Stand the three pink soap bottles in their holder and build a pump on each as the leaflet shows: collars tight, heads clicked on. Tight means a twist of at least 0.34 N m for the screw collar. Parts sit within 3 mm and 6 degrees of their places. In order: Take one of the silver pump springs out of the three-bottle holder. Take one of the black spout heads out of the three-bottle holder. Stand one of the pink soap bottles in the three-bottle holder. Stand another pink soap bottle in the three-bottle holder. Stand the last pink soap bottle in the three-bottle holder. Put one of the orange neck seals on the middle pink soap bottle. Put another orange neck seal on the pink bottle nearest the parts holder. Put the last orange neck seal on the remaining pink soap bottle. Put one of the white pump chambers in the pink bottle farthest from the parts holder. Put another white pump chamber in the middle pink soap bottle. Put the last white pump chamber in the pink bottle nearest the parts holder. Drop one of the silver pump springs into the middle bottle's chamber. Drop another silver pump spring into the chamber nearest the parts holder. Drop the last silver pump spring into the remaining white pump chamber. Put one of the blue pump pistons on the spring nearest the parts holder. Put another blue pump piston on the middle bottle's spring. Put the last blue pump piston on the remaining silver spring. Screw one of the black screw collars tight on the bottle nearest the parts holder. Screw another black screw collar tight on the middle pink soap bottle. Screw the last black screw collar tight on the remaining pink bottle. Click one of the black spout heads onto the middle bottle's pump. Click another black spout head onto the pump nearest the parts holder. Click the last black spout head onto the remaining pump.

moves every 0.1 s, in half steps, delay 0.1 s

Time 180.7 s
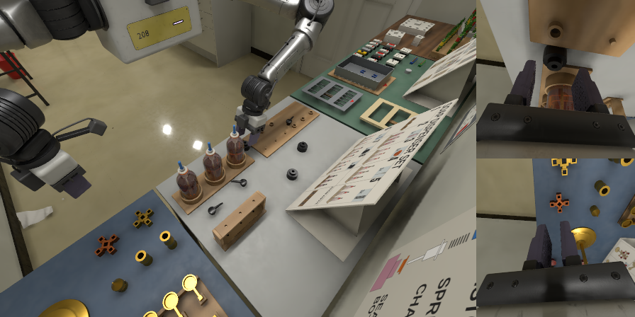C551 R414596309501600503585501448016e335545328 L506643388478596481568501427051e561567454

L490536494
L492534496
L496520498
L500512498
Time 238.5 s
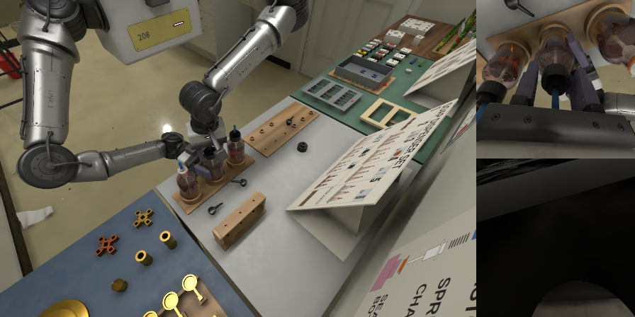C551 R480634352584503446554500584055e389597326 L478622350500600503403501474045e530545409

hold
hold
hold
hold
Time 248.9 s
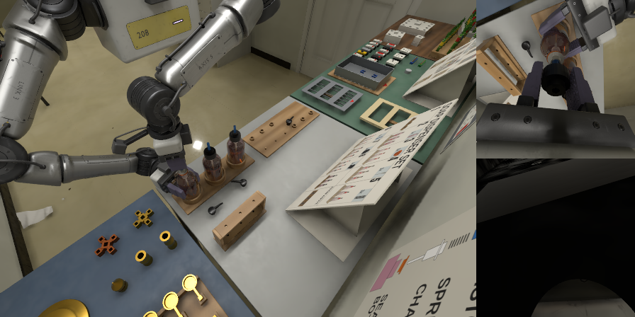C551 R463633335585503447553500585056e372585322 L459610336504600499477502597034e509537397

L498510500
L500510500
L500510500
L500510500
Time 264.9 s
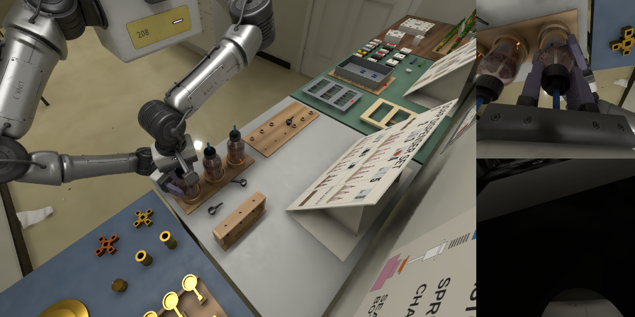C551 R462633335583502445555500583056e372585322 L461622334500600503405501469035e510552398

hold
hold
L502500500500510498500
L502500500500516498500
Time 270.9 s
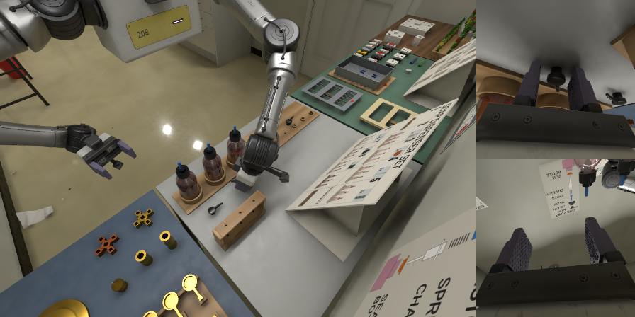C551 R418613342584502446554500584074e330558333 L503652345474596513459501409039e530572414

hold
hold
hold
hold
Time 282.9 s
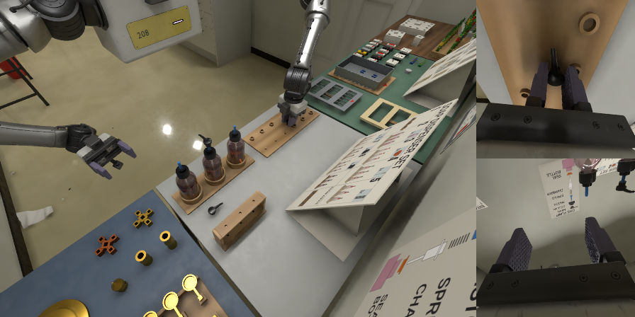C551 R418613342584502446554500584074e330558333 L549649416497600499561501421022e568557480

L496448498500498500500
L484432484500486500500
L466430468500472500500e502470478
L446434450500460500500e500472454
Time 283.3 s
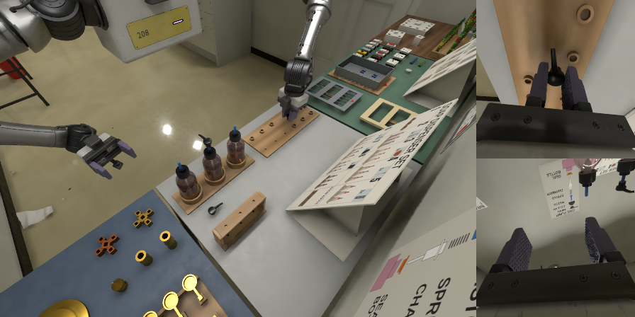C551 R418613342584502446554500584074e330558333 L547638414497600498567501426022e569551480

L434444442500454500500
L430446438500450500500
L430444438500448502500
L430444440500448502500
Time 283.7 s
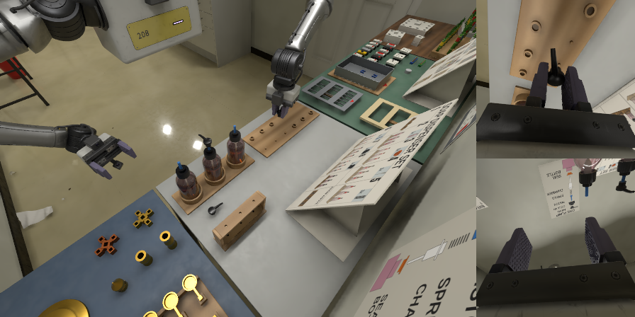C551 R418613342584502446554500584074e330558333 L533625402498600497588500453022e567548466

L430446440500448500500e480482422
L430446438500448500500e475474416
L430444438500450500500
L430444440500450502500
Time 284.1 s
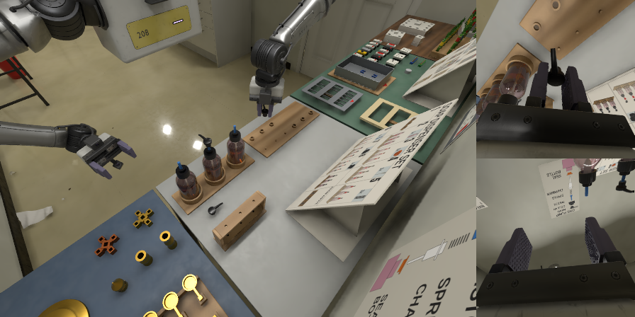C551 R418613342584502446554500584074e330559333 L517614389499600497599501489022e562544449

L430444440500448502500
L432446438500448500500
L434452440500450500500
L450476456500456500500
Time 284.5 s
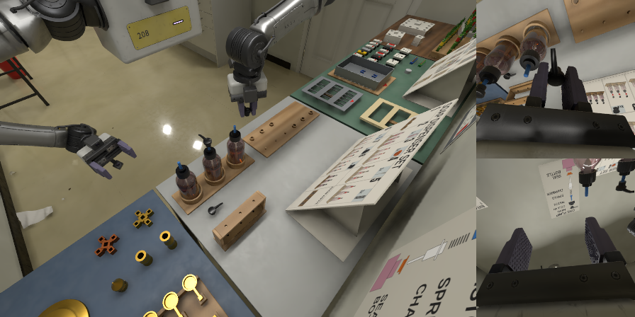C551 R418613342584502446554500584074e330558333 L501602376500600497596501527022e553539433

L470500474500464500500e474496464
L486514490500480500500
L496514496498492500500
L500514500
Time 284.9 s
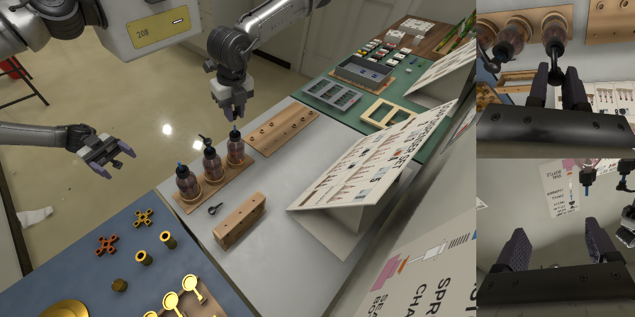C551 R418613342584502446554500584074e331558333 L495602371501600497588501547022e550540428

L500512500
L500512500
L500512500
hold
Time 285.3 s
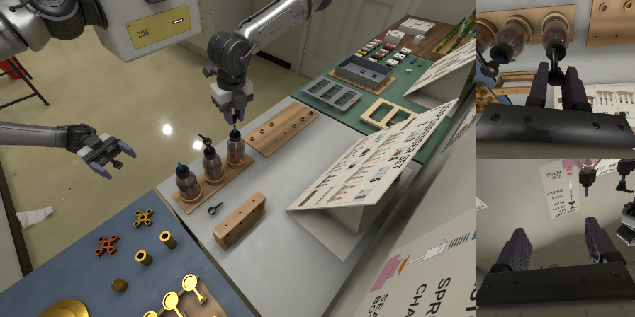C551 R418613342584502446554500584074e331558333 L495604371501600496588501547022e550541428

hold
L502500500
hold
hold
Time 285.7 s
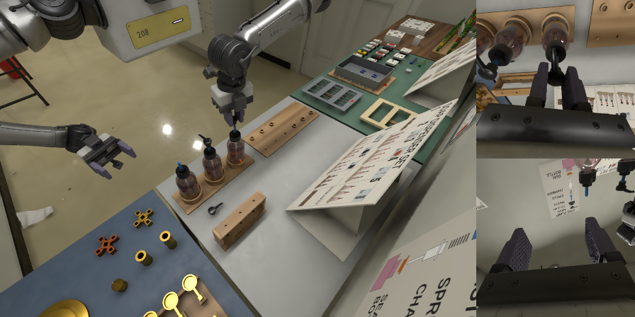C551 R418613342584502446554500584074e331558333 L495605371501600496588501547022e550542428

hold
L500502500502500502500
L500506500504502504500
L500508498504502506500
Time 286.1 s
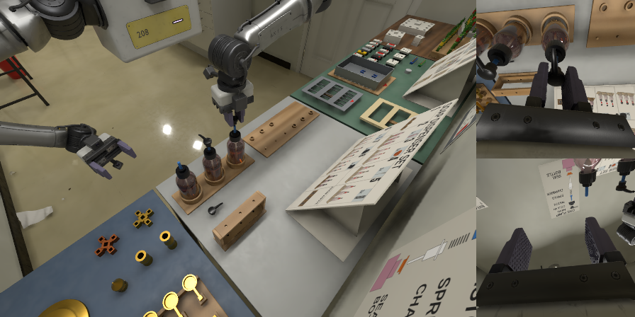C551 R418613342584502446554500584074e331558333 L495605371500600497588502547022e550542428

L500510498
L500510498502500502500
L500512500
L502512500
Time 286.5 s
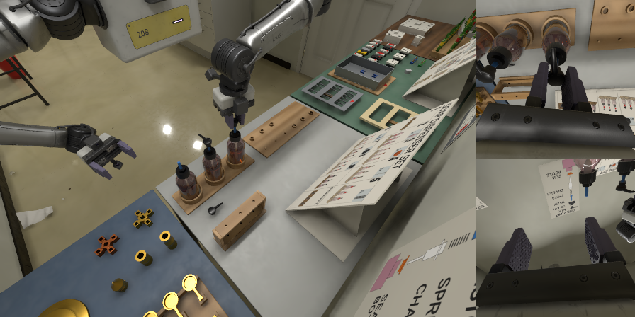C551 R418613342584502446554500584074e331558333 L495607371497600499588503546022e550544428

L502512500
L500514500
L498516502
L498518504
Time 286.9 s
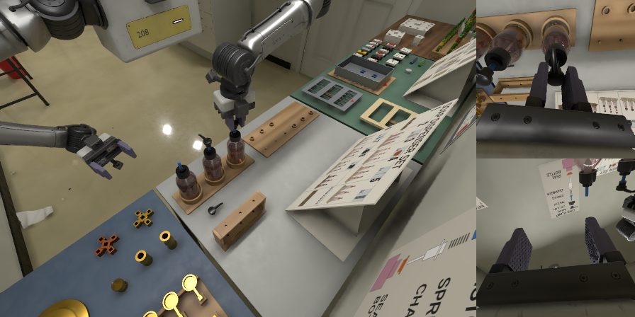C551 R418613342584502446554500584074e331558333 L495609371497600499589503546022e550545428

L500520504
L500520502
L500500502
hold
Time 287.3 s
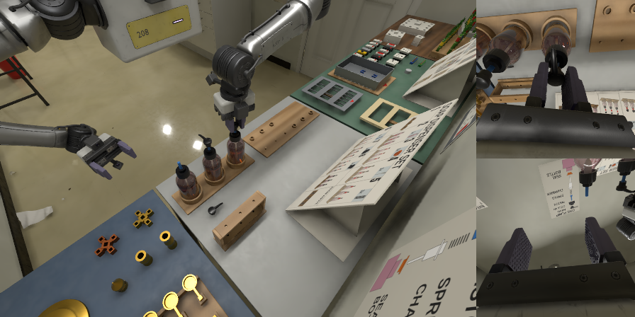C551 R418613342584502446554500584074e331558333 L495609371497600499589503546022e550546428

hold
hold
hold
hold
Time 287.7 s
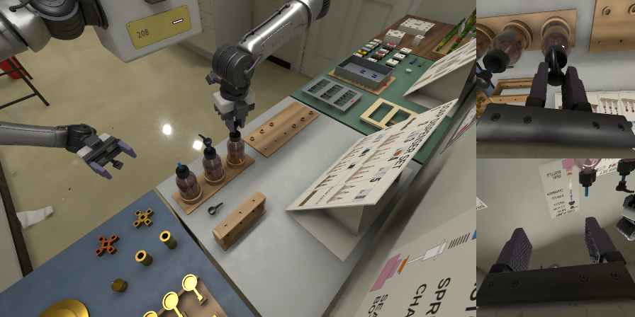C551 R418613342584502446554500584074e330558333 L495609371497600499589503546022e550546428

L500500502502500502500
L500498500504500504500
L500498500504500504500
L500498500504500504500
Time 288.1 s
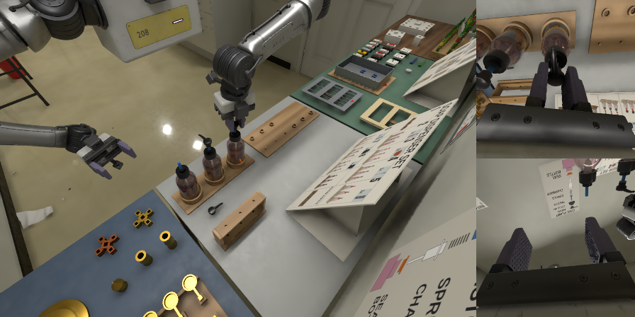C551 R418613342584502446554500584074e331558333 L495609371495600501588504547022e550546428

L500500500
L500502500
hold
L500502500
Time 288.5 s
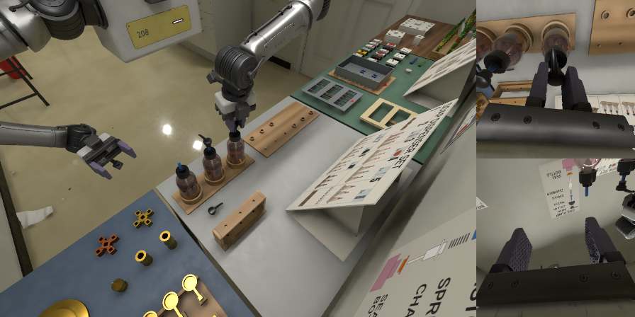C551 R418613342584502446554500584074e331558333 L495609371494600502588504547022e550546428

hold
hold
L500500500500500500515
L500500500500500500510
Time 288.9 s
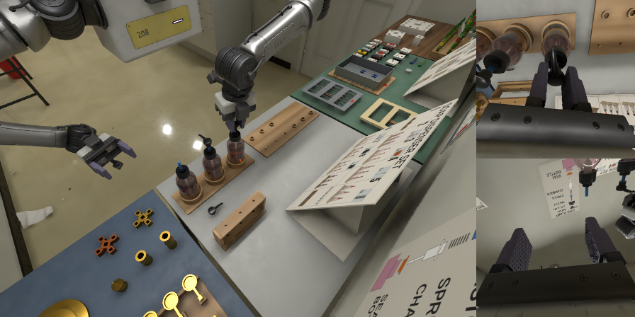C551 R418613342584502446554500584074e331558333 L495609371494600502588504547022e550546428

hold
hold
hold
hold
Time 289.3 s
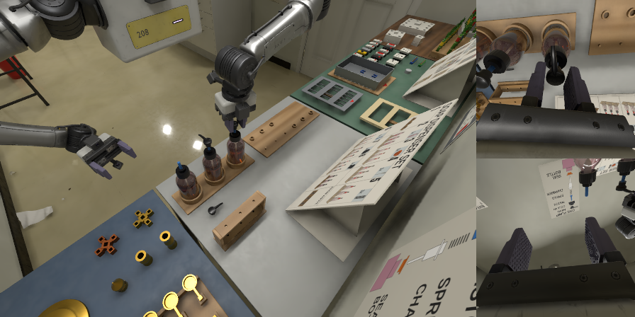C551 R418613342584502446554500584074e331558333 L495609371494600502588504547032e550546428

hold
hold
R502498480516512494465 L500476500
R504498456532524488500 L502452502
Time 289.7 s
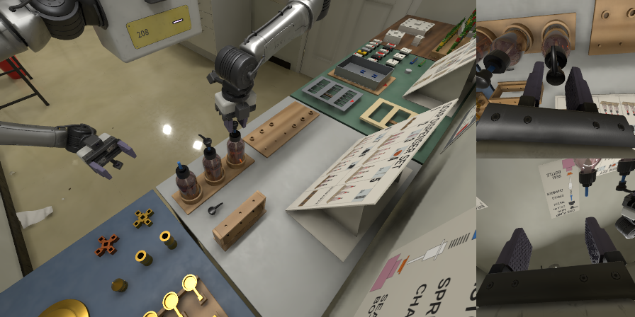C551 R418613340582504443557496582074e331558333 L495608371494600502588504547032e550546428

R508496434548536482500 L520444518
R508494424558546476500 L542450538
R504494428562550472500 L562472558
R504496438560552470500 L574492568e545486582
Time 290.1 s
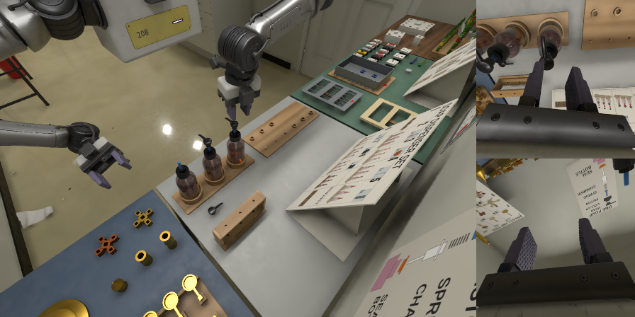C551 R419612327567515427572462558050e332557332 L501598376494600502588504547032e557540437

R502498446558554468500 L578504574
R504498454556554466500 L578502574
R506498464556556466500 L578504574
R506498472554556466500 L574502572
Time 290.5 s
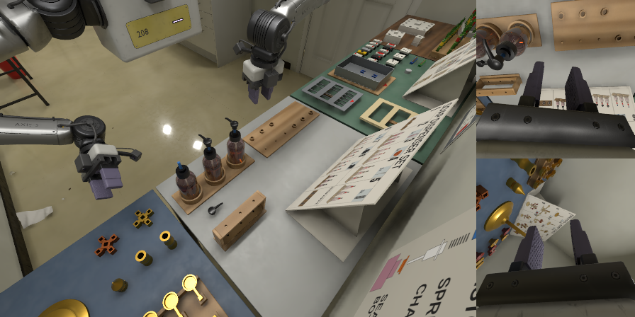C551 R419612315542536417571430505039e336557329 L518598392494600502588505547032e565540458

R510498482552558466500 L562502558
R512498492552560466500 L544502542
R518496502552560468500e542500474 L522502522
R522496510550560472500 L508500506
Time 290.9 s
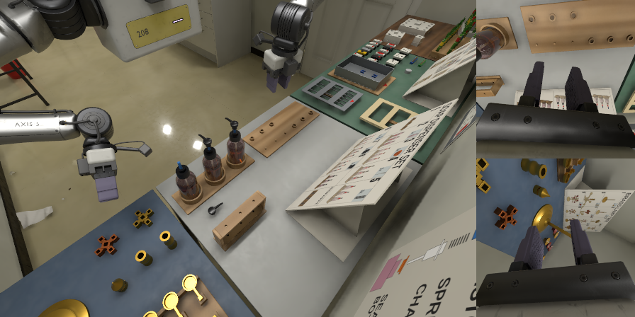C551 R422612313517564425537425444039e343558324 L529599404494600502588504547032e568540472

R526494520550562474500 Le498492496
R530492530550564476500
R534486540552564478500
R540482548552564482500
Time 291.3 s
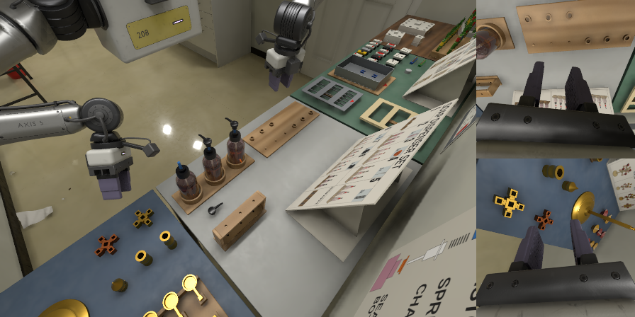C551 R427610318502584445497446416039e354559319 L530599403494600502588504547032e568539472

R544472558554566488500e564502478
R548460570556566496500e568498476
R546448578554562502500 L500500500
R541442580552556508500
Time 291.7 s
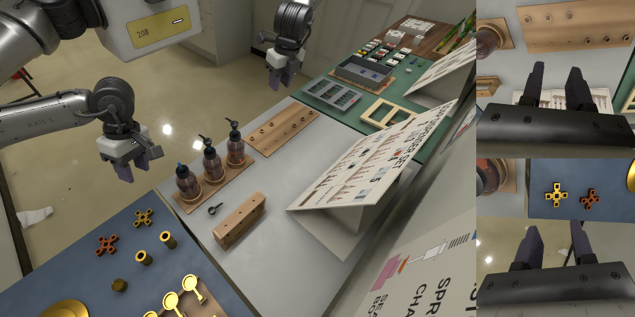C551 R438601334490599489447485417039e368560314 L530599403494600502588504547032e568539471

R534446568544546510500
R528458546534534508500
R532476510520530504500
R544492476508530502500
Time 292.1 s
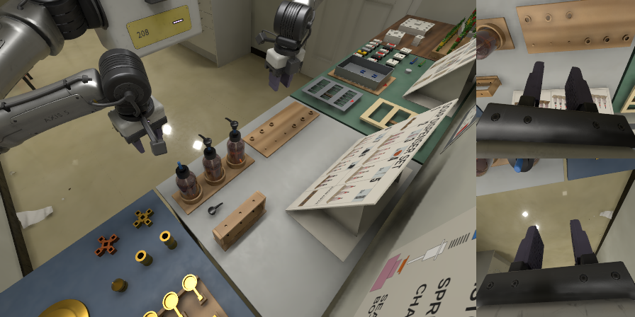C551 R445592344485598516427500431039e377560313 L530599404494600502588504547032e568539471

R564502452502538500500
R578504438500546500500
R580512435498552500500
R574524438498554498500
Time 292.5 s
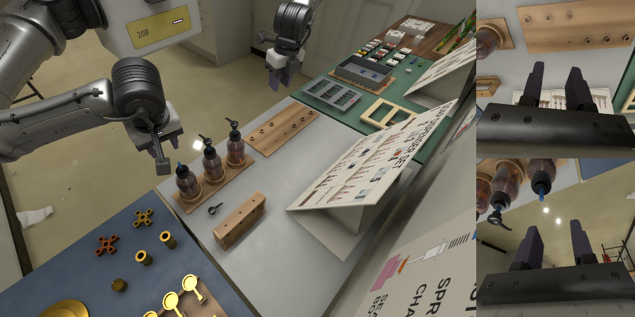C551 R459592333490597522410501456039e386561312 L530599403494600502588504547032e568539471

R560548450498554498500
R546568464498554498500
R530592478498554500500e502532508
R518606486498554500500
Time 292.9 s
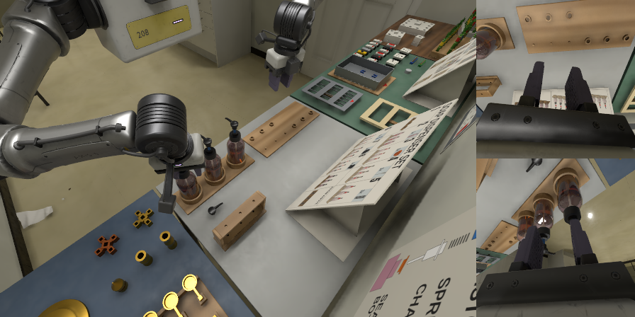C551 R472606324501597524400501500039e391567313 L530599403494600502588504547032e568539471

R512612490498552498500
R510612492500552498500
R508612492500552500500
R508606494498548500500
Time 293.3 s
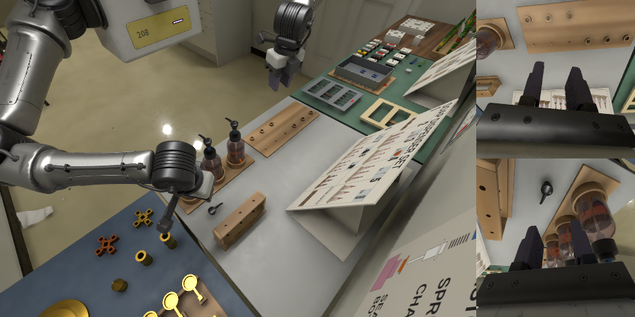C551 R475626322509597522406501533039e390577317 L530599404494600502588504547032e568539471

R508586500498540498500
R506562504498528498500
R504534504498516500500
hold
